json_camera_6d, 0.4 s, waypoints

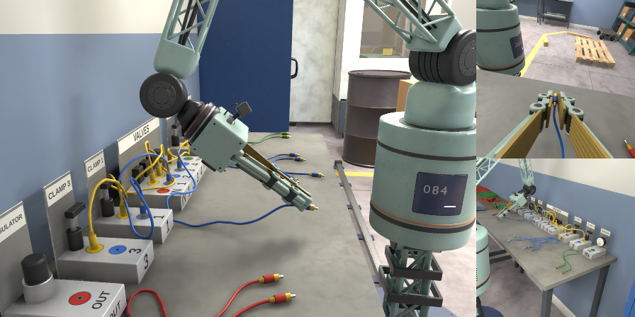R 125 80 795, 79 60 14, -7 31 -95, 12. Camera 1249, -1 -95 -31
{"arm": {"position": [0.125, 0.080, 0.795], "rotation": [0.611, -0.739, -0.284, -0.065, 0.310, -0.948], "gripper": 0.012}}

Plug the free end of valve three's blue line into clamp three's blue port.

{"arm": {"position": [0.044, 0.031, 0.732], "rotation": [0.887, -0.408, -0.216, -0.085, 0.314, -0.946], "gripper": 0.000}}
